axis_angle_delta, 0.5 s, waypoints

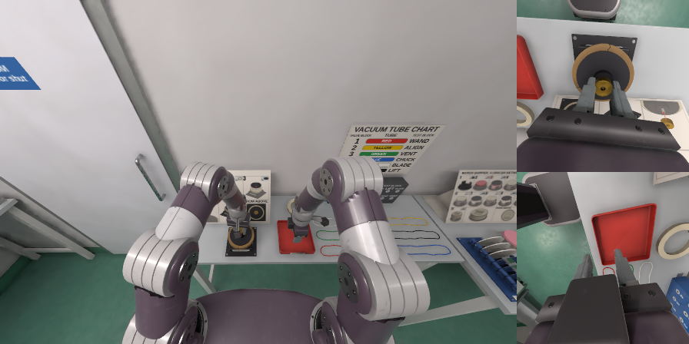R 381 -158 1009, 0 0 -100, 100 1 0, 42. L 424 87 962, 1 0 -100, 12 99 0, 29. Base. Camera 28 1 1713, 73 1 -69, 1 -100 0

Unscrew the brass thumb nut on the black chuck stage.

right position: -0.1 0.0 0.0; rotation: 0.38 -0.93 -0.02 0.1
left position: -0.4 0.1 0.0; rotation: -0.01 0.01 1.00 63.9; gripper: 0.1
base: 0.0 0.0 0.0
